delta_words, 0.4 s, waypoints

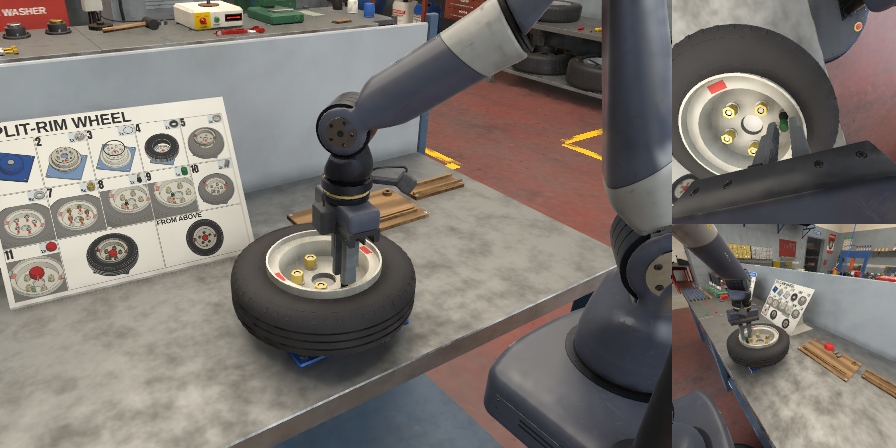R 19 458 695, 0 100 0, 45 0 -89, 18. Base. Camera 573, 1 48 88, 100 -2 0

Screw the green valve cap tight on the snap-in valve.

R right 1 ccw 52
